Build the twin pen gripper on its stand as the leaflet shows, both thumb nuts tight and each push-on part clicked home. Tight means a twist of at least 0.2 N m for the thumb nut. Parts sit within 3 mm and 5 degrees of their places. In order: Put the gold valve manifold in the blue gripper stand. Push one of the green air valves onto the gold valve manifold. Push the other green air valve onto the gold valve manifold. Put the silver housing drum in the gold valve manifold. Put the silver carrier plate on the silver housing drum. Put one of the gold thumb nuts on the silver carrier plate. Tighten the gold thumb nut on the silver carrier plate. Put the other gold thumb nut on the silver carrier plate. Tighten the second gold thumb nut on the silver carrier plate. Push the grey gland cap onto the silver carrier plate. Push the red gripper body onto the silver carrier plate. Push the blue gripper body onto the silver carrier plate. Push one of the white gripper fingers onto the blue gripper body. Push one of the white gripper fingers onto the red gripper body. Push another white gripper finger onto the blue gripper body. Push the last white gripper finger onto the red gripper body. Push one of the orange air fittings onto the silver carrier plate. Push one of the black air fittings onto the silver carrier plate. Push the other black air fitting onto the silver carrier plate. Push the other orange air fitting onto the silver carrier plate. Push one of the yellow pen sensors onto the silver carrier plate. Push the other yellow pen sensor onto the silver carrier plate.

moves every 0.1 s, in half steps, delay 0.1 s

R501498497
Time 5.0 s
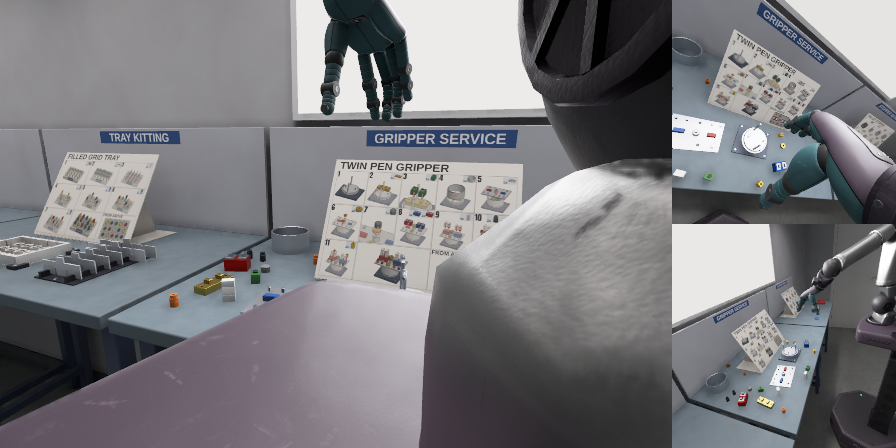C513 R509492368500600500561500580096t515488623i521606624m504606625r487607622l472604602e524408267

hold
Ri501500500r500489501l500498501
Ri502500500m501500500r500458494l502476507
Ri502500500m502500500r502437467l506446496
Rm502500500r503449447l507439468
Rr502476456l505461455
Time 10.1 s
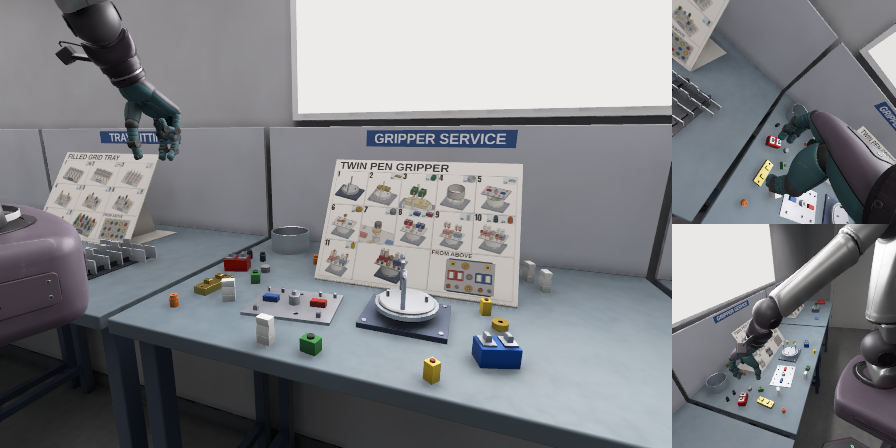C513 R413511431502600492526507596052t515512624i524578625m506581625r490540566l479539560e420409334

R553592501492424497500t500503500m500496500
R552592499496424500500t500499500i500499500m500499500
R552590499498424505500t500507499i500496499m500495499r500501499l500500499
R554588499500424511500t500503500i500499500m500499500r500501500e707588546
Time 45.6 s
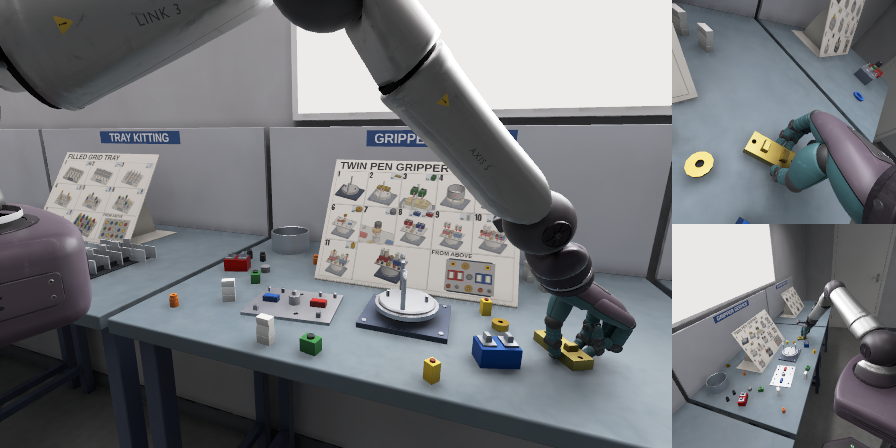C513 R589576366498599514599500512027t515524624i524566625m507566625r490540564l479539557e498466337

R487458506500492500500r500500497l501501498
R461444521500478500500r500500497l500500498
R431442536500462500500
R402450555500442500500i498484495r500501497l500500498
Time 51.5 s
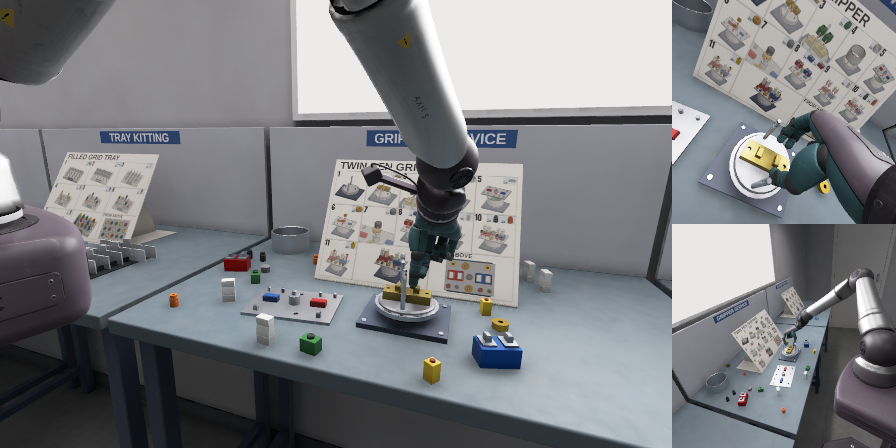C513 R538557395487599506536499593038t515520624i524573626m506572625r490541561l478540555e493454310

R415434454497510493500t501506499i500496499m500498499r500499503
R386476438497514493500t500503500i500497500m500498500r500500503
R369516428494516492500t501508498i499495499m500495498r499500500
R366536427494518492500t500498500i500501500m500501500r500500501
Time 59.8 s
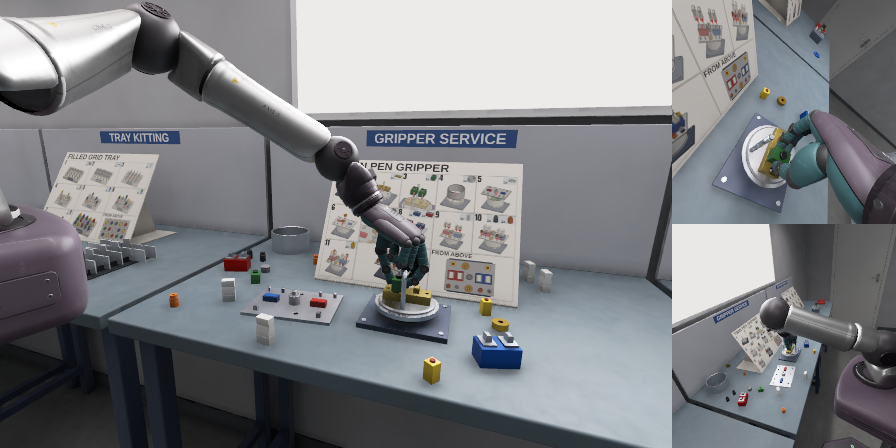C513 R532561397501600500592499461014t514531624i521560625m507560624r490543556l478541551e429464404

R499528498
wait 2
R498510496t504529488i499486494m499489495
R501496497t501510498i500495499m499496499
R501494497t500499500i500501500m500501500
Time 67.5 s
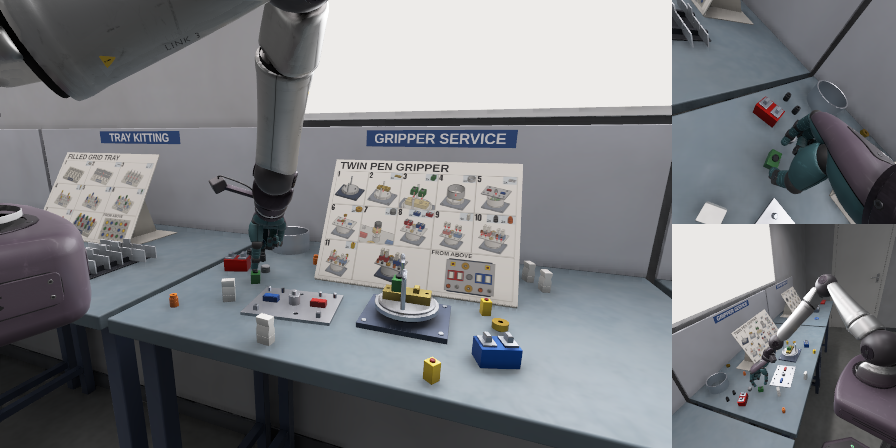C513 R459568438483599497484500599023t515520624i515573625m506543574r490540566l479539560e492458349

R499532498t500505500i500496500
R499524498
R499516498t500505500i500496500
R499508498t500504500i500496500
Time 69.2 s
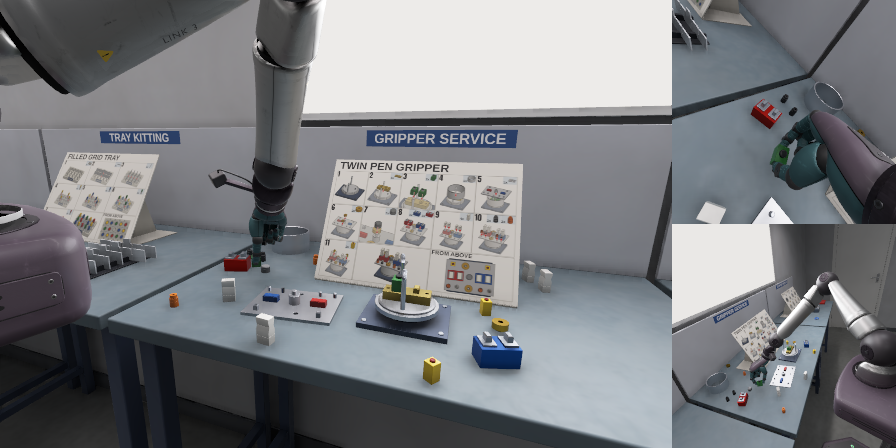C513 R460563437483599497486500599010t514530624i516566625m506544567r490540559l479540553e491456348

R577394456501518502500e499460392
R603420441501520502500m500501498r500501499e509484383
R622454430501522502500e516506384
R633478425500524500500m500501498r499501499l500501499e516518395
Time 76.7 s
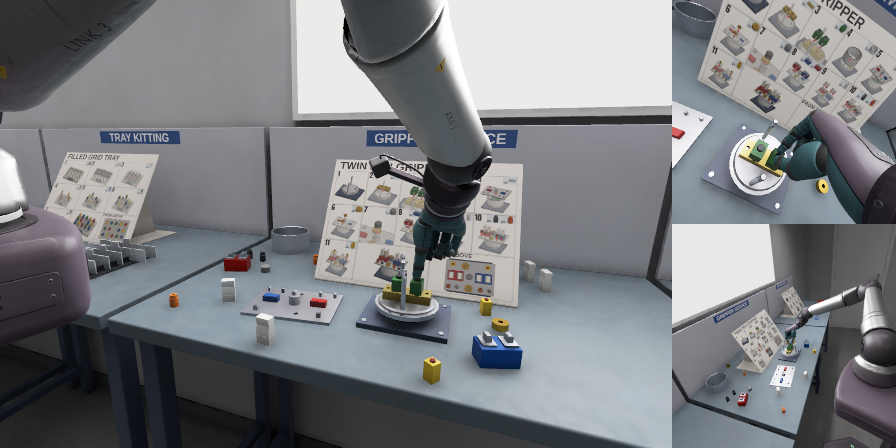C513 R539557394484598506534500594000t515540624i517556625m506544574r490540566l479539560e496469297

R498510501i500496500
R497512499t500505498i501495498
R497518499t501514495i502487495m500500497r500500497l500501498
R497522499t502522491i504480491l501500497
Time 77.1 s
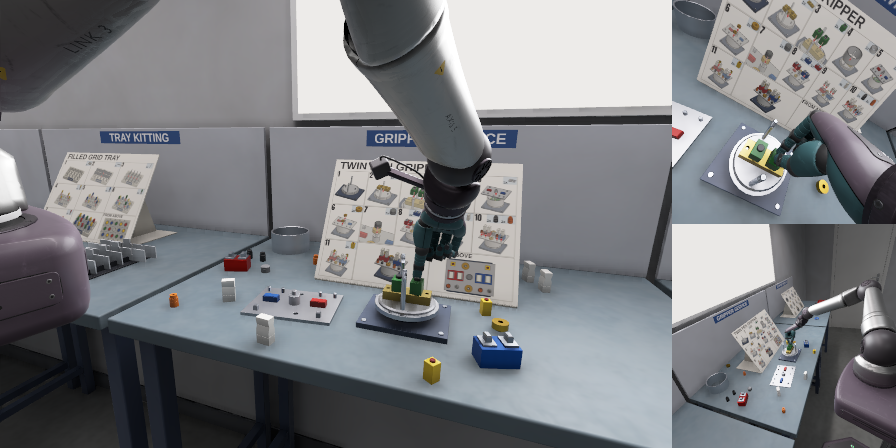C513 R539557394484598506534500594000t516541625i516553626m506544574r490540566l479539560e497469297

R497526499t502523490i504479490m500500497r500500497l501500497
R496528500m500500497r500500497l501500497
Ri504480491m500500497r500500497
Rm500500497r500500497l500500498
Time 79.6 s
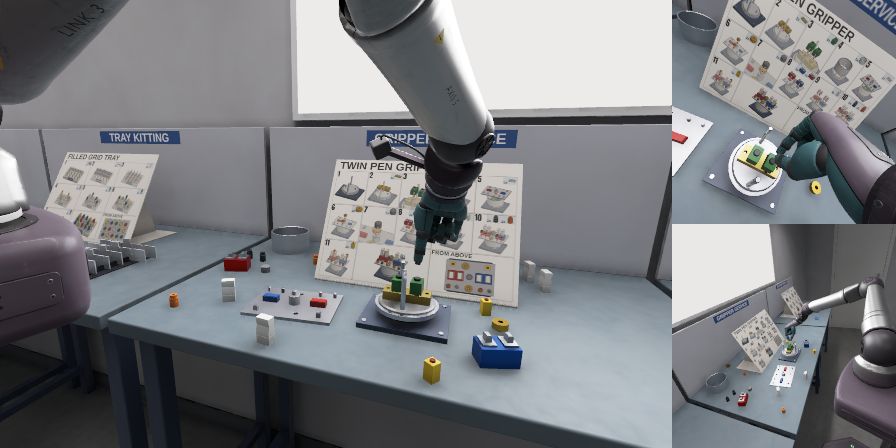C513 R539550394484598506534500594000t515542623i517554625m506544566r490542559l479540553e495466296

Rt498472504i499538502m499507525r500498512l501497504
Rt500444498i500564491m497538545r498516543l501501528
Rt499436487i505560483m497574538r494560552l496531549
Rt500451483i506540480m497573517r494587531l488573535
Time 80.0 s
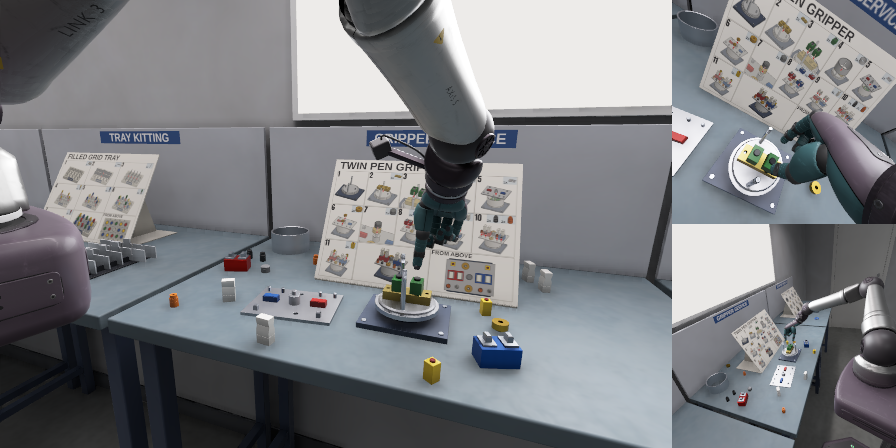C513 R539550394484598506534500594040t514516627i516590627m505551594r490540576l481536562e495466296

Rt500472484i504517488m502546497r500570504l489583501
Rt501487490i501506494m501517495l495556480
Ri500502498m501510496r503512493l500521483
Rt501498497m500507497l501506493
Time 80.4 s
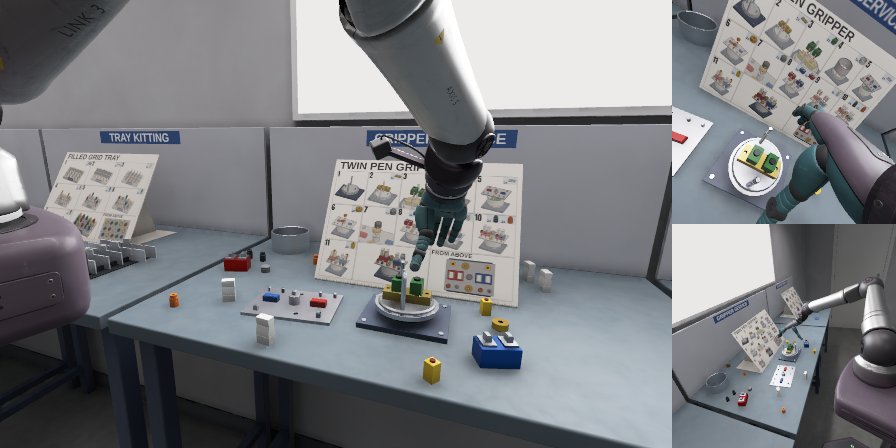C513 R539550394484598506534500594096t514467610i521629609m503622612r486623610l469614595e495466296

R497496499t500504503i500492506m500496504r500496505l503495505
R490480502t500512509i500486511m500488510r500489509l503492509
R478462505t500512509r500488509l502491510
R447454514t500510507i500494504m500495504r500494504l501497503
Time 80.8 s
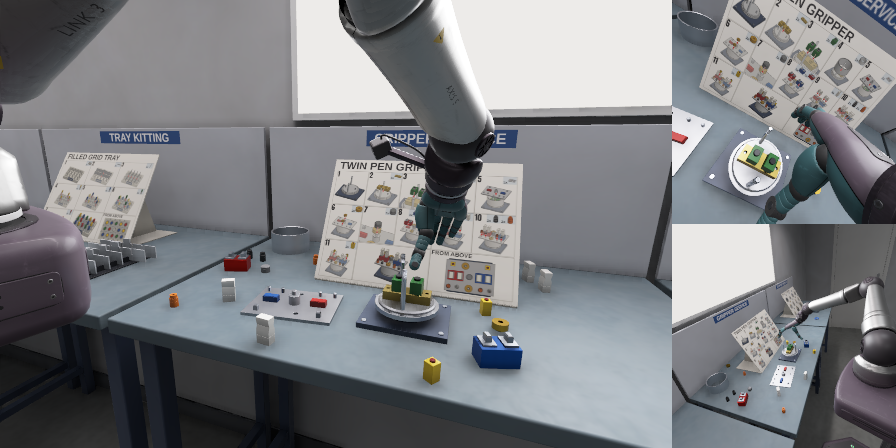C513 R538549394483598506534500594096t515468610i521623613m504624614r488624611l471619590e495465296

R414462522t500502502m500500499r500497502l500497503
R378480531t500501500i500496502m500498500
R355500538t500497498i500499501m500498501
R343514541t500500499
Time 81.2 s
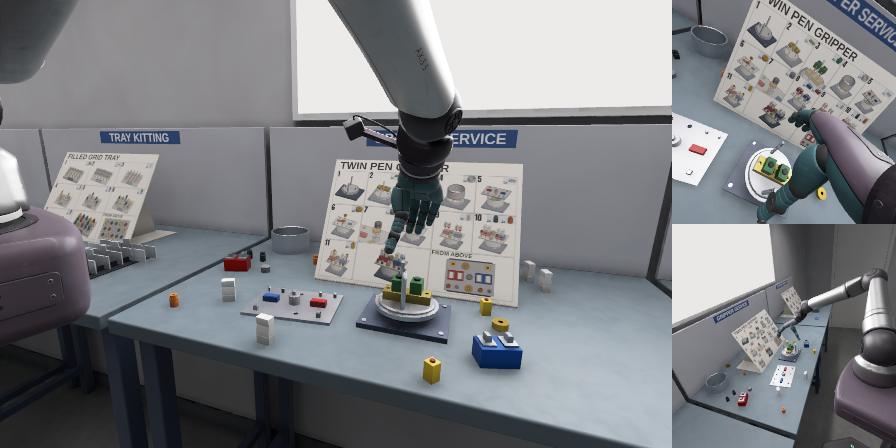C513 R527543397484599506534500594096t515476617i521616618m504618618r488617615l472614595e490455297

R340520543t500503502i500499500m500501500
R344522547500504500500t500510504i500495502m500498501
R348522552499508498500t500501501i500501499m500500501
R370520558498512496500t500497499
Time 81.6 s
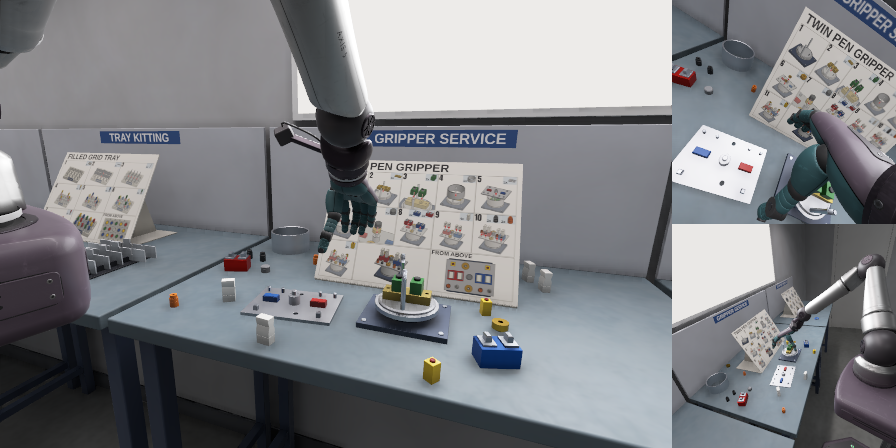C513 R500546405484599506534500594096t515479618i521613619m504617619r488617616l472614595e484440309

R393516561498514496500t500496499
R414512563498514496500i500501500
R427510568498516496500
R437508577498516494500
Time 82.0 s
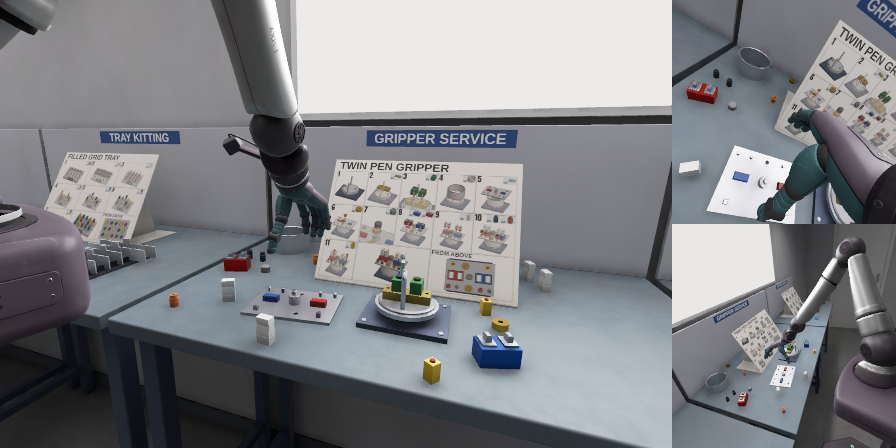C513 R480550416486599506542501591096t515478618i521616618m504617620r488617616l472614595e469426337

R445508585498516494500
R451508595497516493500
R460508604497518493500
R467508616497520493500
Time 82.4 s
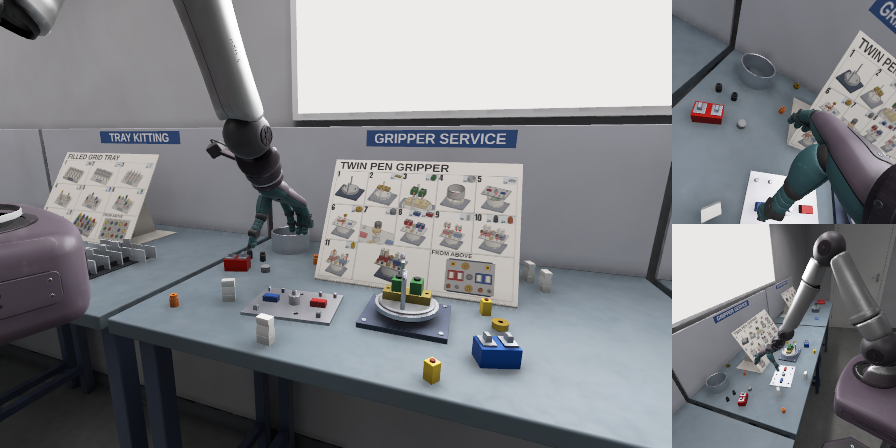C513 R472551428488599506549501587096t515478618i521616618m504617620r488617616l472614595e451424360

R479506633497524493500
R490508648497526493500
R500506661494528492500
R504504666494526492500
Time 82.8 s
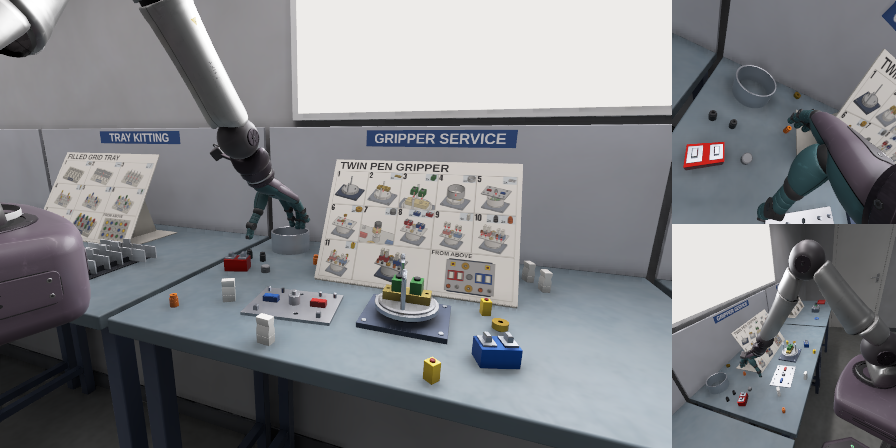C513 R468553448492600505560501580096t515478618i521616618m504617620r488617616l472614595e429431381

R506504665494524492500
R507506658497522493500
R508514640495520493500
R508518621496516495500
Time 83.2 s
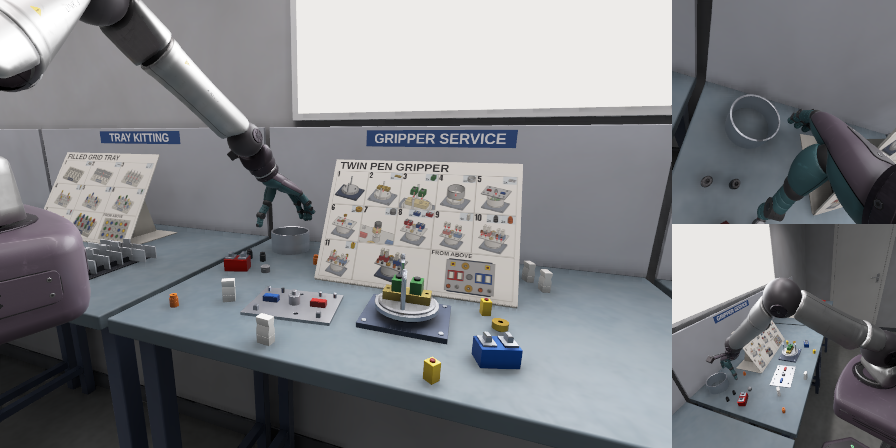C513 R469554480497600502573501568096t515478618i521616618m504617620r488617616l472614595e411451398

R507526586498512496500
R506528559499508498500
R504522529
hold
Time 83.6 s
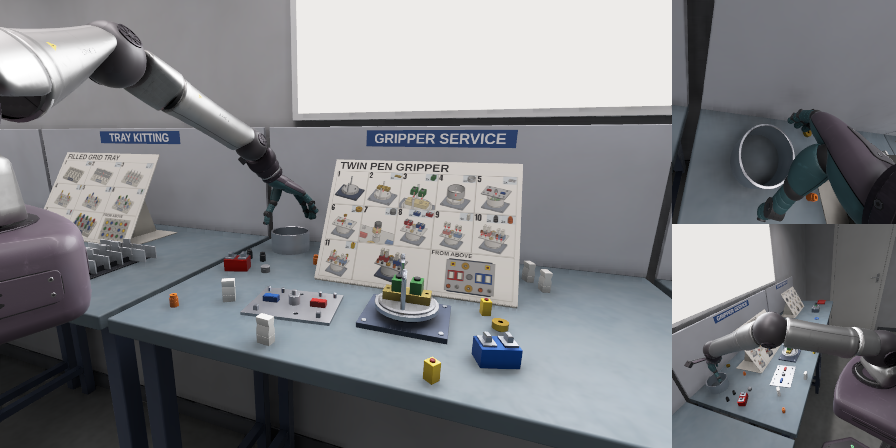C513 R470557497499600500578501562096t515478618i521616618m504617620r488617616l472614595e412470407

R502502499
hold
hold
hold
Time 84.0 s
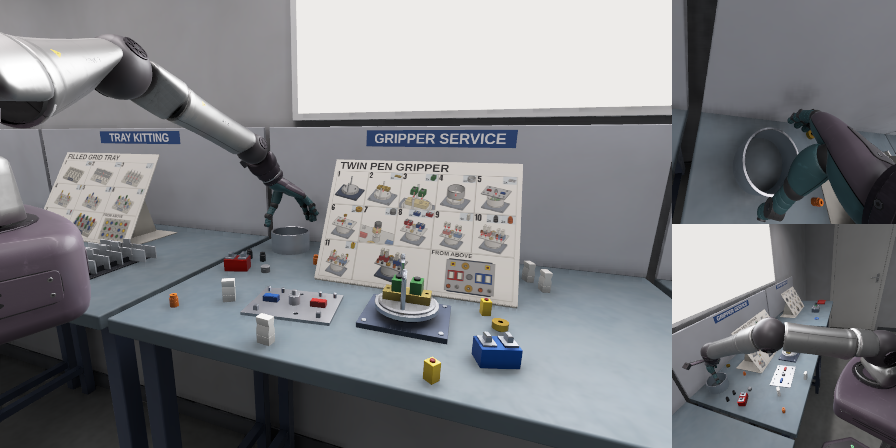C513 R470559500500600500579500562096t515478618i521616618m504617620r488617616l472614595e413473408

hold
R503498497
R505496496
hold
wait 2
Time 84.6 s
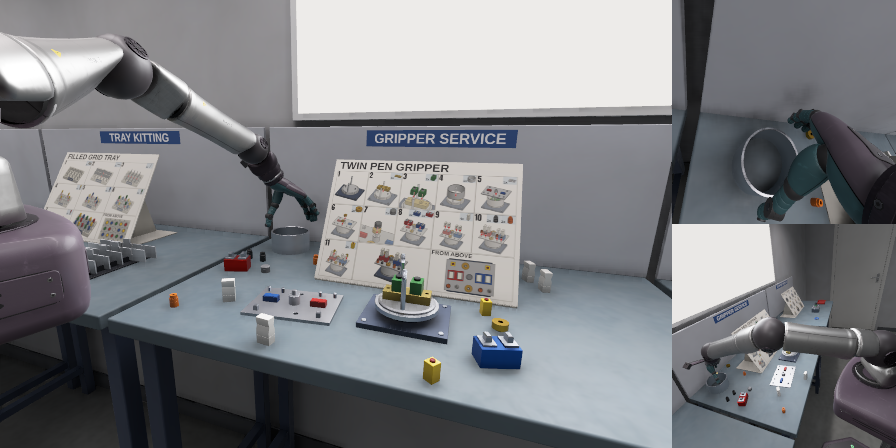C513 R471559500500600500579500562096t515478618i521616618m504617620r488617616l472614595e413473408

R501510497
R501522497
R501536497502502499500
R499538498
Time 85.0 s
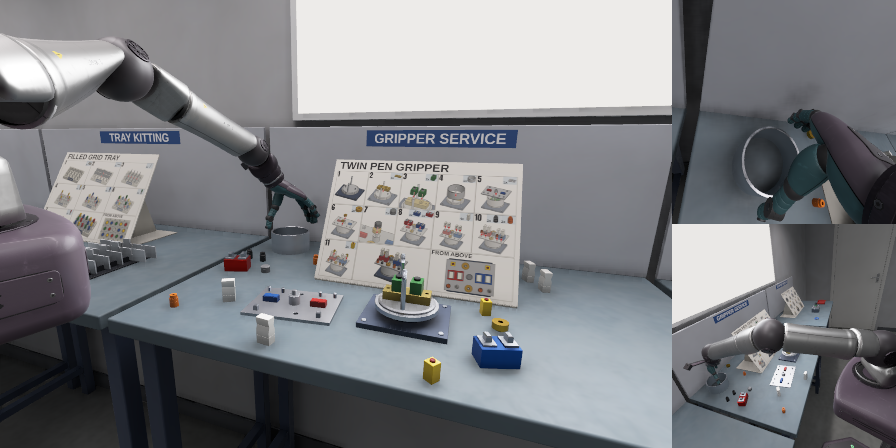C513 R471562500500600500579500562096t515478618i521616618m504617620r488617616l472614595e413474408

R499536498
R499530498
R500524496
R501516497
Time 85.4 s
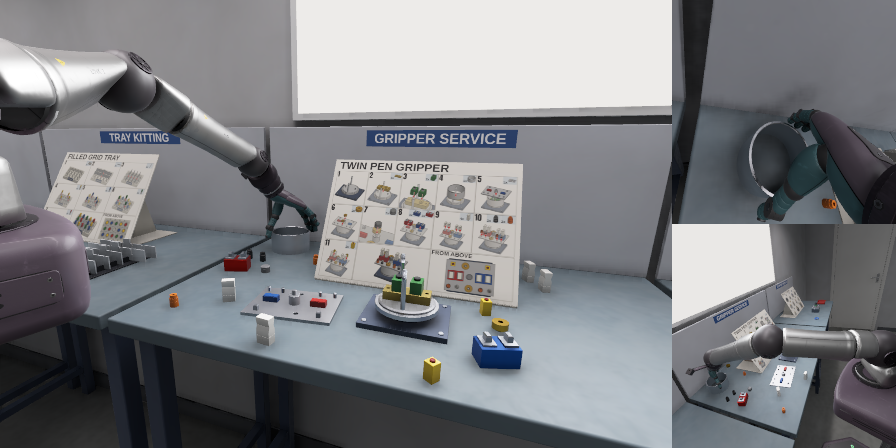C513 R471568500500600500579500561096t515478618i521616618m504617620r488617616l472614595e413479409

hold
hold
hold
R500498496t500505503i500494503m500494503r500496503l500495504
hold
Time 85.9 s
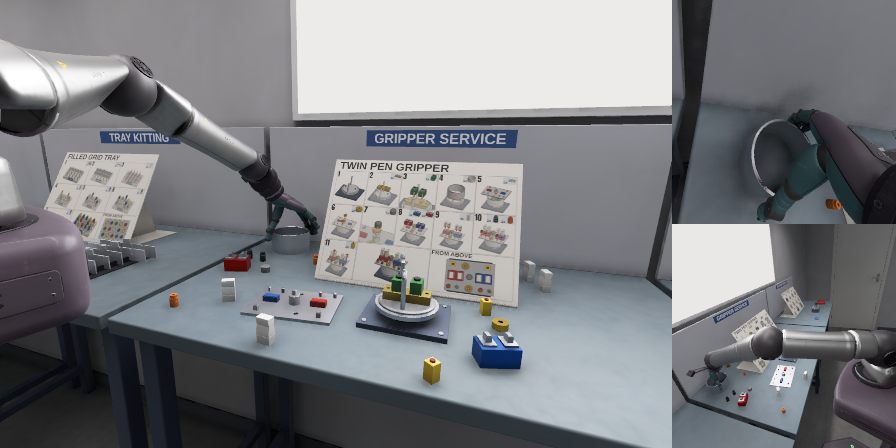C513 R471570500500600500579500561096t515478618i521616618m504617620r488617616l472614595e413480409

Ri500495503m500494503r500495503
Rt500506503m500495503r500495503l500492505
Rt500501500i500502499m500495502r500495503
Rm500495502r500495502
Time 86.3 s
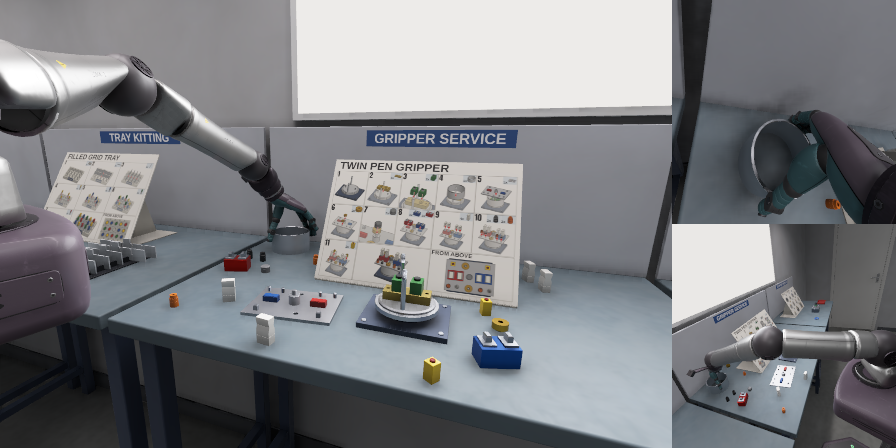C513 R471570500500600500579500561096t515482620i521612621m504610624r488611619l472607600e413480409

Rm500495501r499494501
Rt500508503i500496502m500499500r499497500l500501500
Rt500517505i500492503m500498500
Rt501526505i500487504m500495500
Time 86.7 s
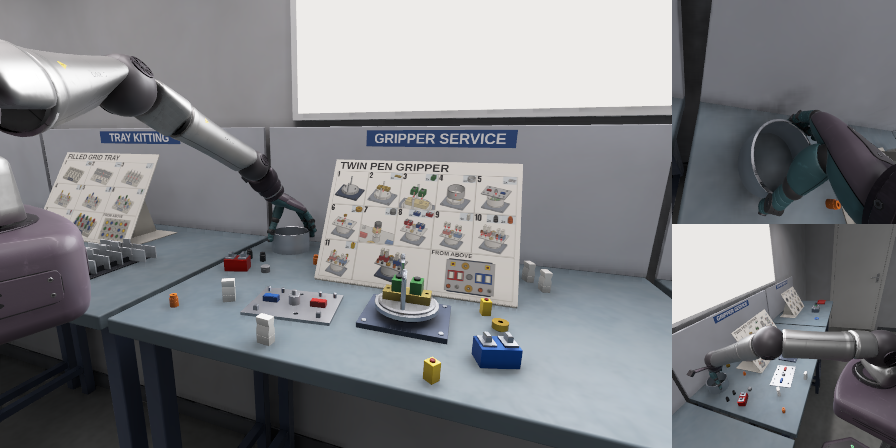C513 R471570500500600500579500561096t515483620i521612620m504606625r487604621l472603603e413480409

Rt501526505m500492501
Rt501523504i499488504m500490501
Rt500520503i499487504
hold
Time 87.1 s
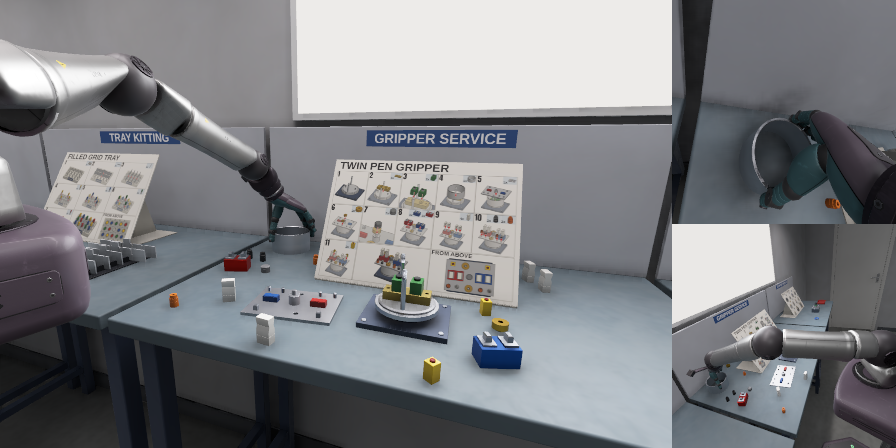C513 R471570500500600500579500561096t515488622i521611621m504608624r487605621l472602604e414480409

hold
R501480497i499485505m501487502
R500456496r501498501
R500422489
R499398477
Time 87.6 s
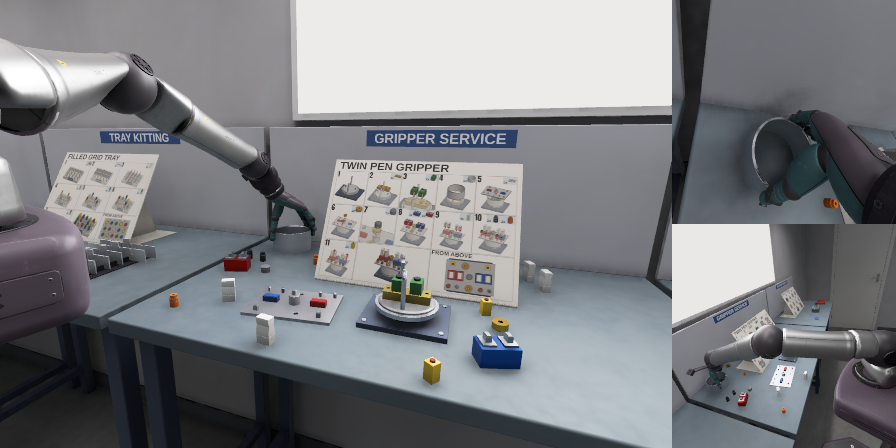C513 R471568500500600500579500561096t516491623i521612620m503610624r487606621l472602604e413478409

R500388444t498517503i499484505m501485502r500496501
R499392411
R497416377
R499446355
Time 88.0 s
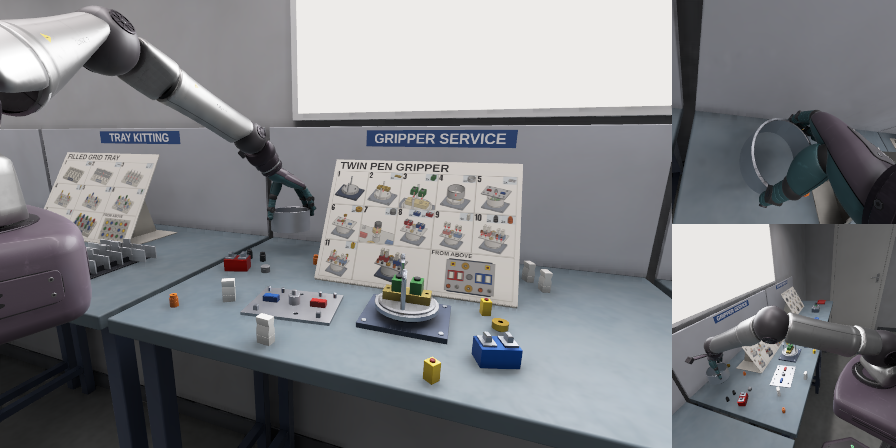C513 R471550493500600501579499561096t516488623i522611621m504609625r487604622l472602604e409461403

R501474341t498520503i499487504m501488501r501499500
R503486335
R512492336
R526492338
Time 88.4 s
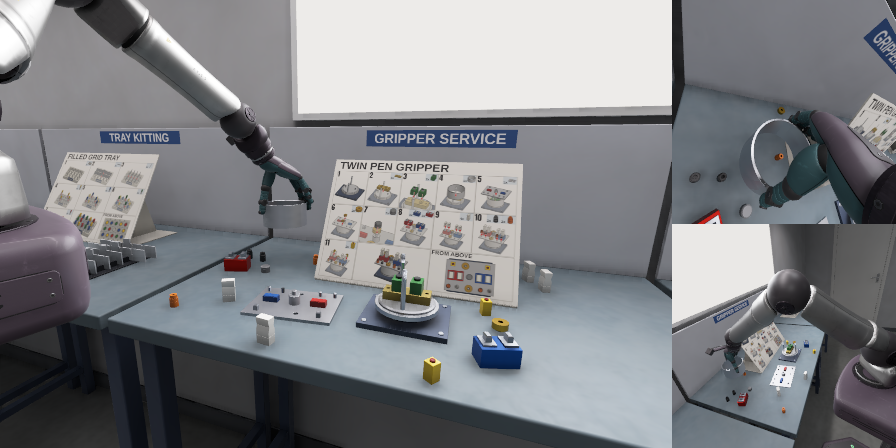C513 R471543467500600501579499561096t515488623i522610621m504608625r487604622l472602604e405441391

R547492345
R564490351
R582488362
R597488371t498518502i498486504m502486501
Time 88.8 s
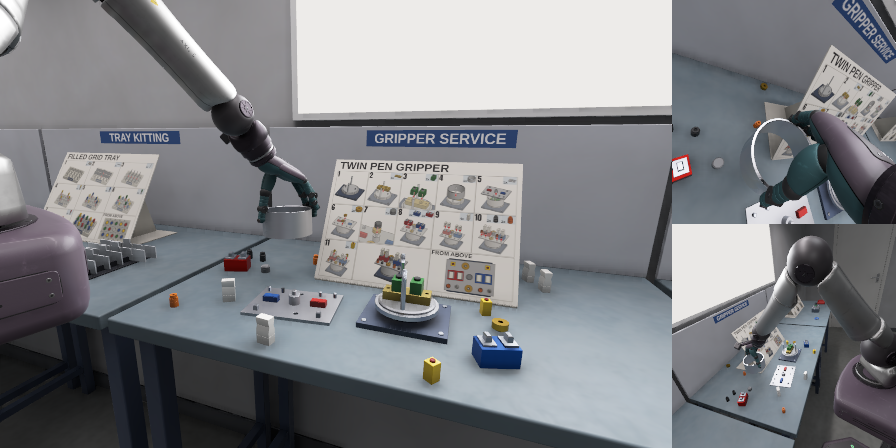C513 R477542441500600501579499561096t515489623i522611621m504609625r487605622l472602604e412428378

R610486385
R619486397
R625484407
R630486414t497515502i498484505m501484502r501496501
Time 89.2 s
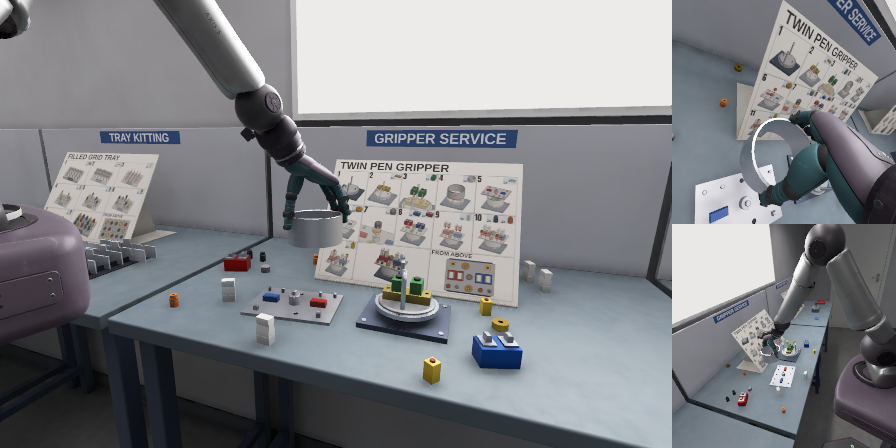C513 R494541420500600500579500561096t515490623i522612620m504610624r487605621l472602604e432420366

R634486416
R633486419
R624490423
R608494432
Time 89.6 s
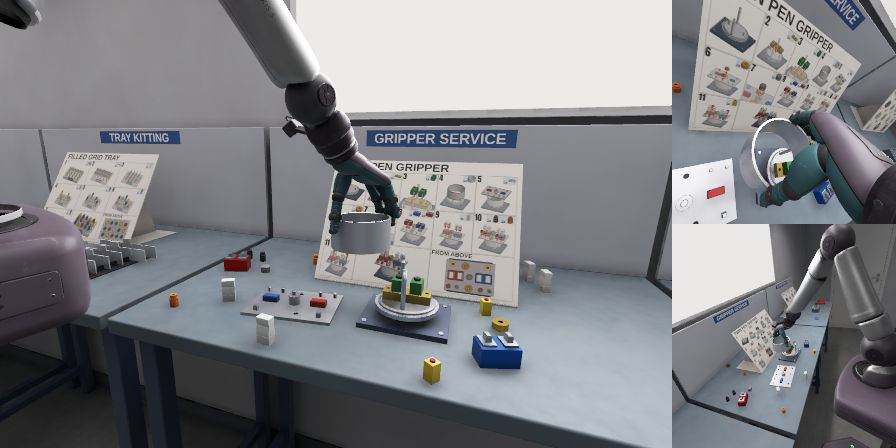C513 R516539406500600500579500561096t515490623i522612621m504609625r487605621l472602604e452420351

R582506447
R558512462
R532512478
hold
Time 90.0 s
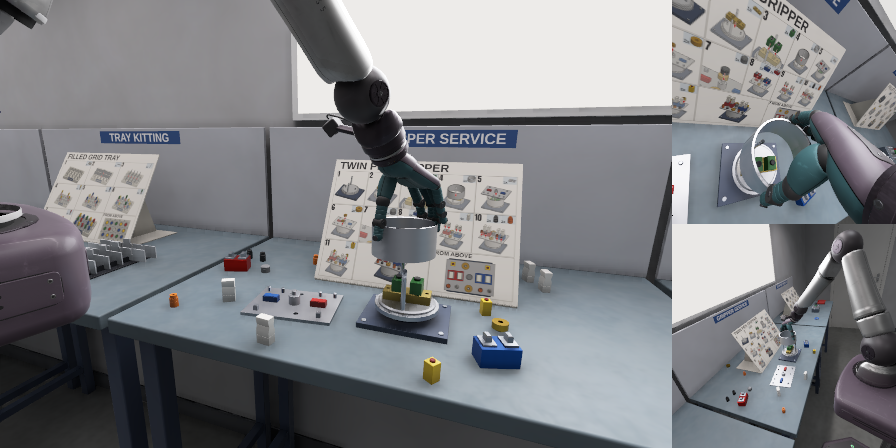C513 R532539397500600500579500561096t515489623i522612621m504609625r487605622l472602604e464423340

hold
hold
hold
R499498498
R497498499
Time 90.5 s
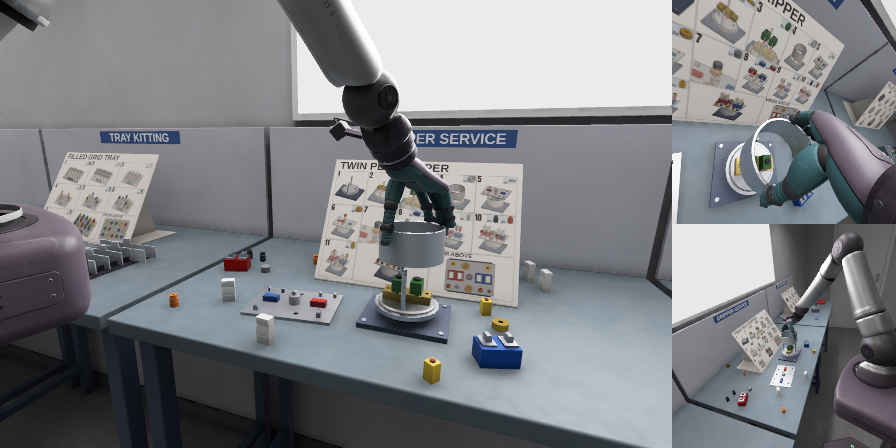C513 R534540395500600500579500561096t515489623i522612621m504609625r487605622l472602604e466424339

R497500499
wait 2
R495502498503500501500i497483505m502484502r500497501
R494508496505500502500
R494522496
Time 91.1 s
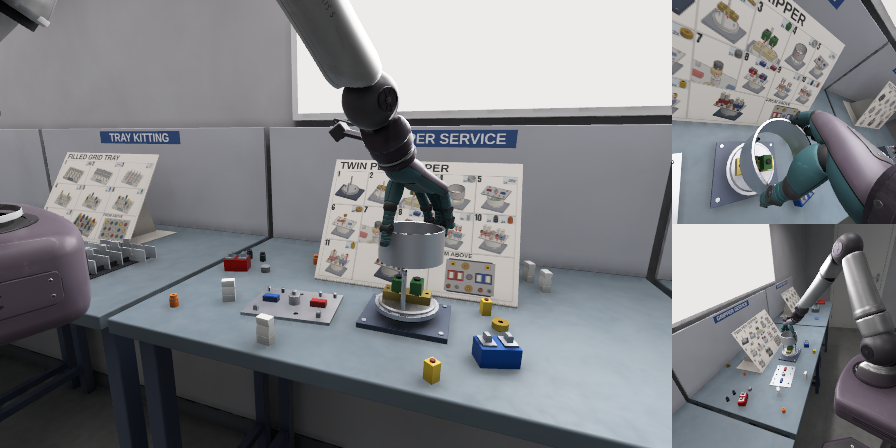C513 R534541395500600501579500561096t515489623i521611621m504609625r487605622l472602604e466424339

R498536496
R497544499
R499548498
R497548499
